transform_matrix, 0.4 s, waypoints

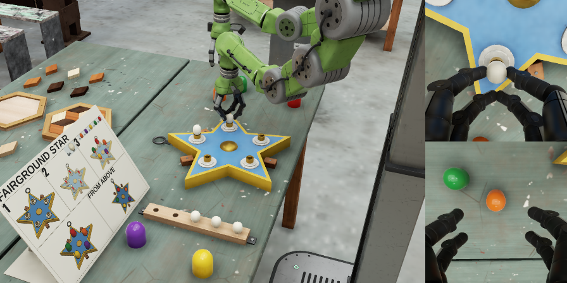R 559 -388 176, 0 0 -100, 0 100 0, 82, tips 18 -49 147, 18 49 147, -18 49 147, -18 -49 147. L 453 -154 87, 0 0 -100, 82 57 0, 20, tips 19 18 146, 18 -18 147, -18 -4 147, -18 6 146. Base. Camera 29 1187 941, 28 -77 -57, -94 -34 0
right matrix: -1.000 0.000 -0.002 0.559 0.000 1.000 0.002 -0.388 0.002 0.002 -1.000 0.176; gripper: 0.082; thumb: 0.018 -0.049 0.147; index: 0.018 0.049 0.147; middle: -0.018 0.049 0.147; ring: -0.018 -0.049 0.147
left matrix: -0.569 0.823 0.003 0.453 0.823 0.569 -0.002 -0.154 -0.003 0.001 -1.000 0.087; gripper: 0.020; thumb: 0.019 0.018 0.146; index: 0.018 -0.018 0.147; middle: -0.018 -0.004 0.147; ring: -0.018 0.006 0.146
base: 0.000 0.000 0.000

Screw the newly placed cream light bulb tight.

right matrix: -1.000 0.000 -0.001 0.559 0.000 1.000 0.001 -0.388 0.001 0.001 -1.000 0.176
left matrix: -0.182 0.983 -0.001 0.446 0.983 0.182 0.000 -0.157 0.000 -0.001 -1.000 0.086; gripper: 0.004; thumb: 0.019 -0.002 0.137; index: 0.018 0.011 0.133; middle: -0.018 0.024 0.129; ring: -0.018 -0.020 0.130
